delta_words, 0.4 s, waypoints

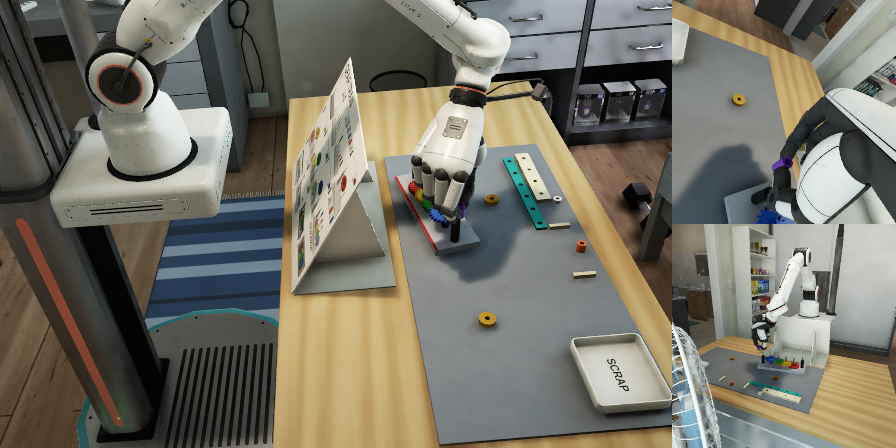R 168 735 925, -1 100 -3, -49 -3 -87, 1, tips 25 50 155, 26 82 157, 9 63 96, -15 59 85, -31 58 77. Base. Camera 842, -5 63 78, 100 7 0

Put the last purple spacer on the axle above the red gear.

R left 33 up 7 away 143 tipleft 1 close 1t500503498i500497498m500500500r500500500l501500500 B500500500
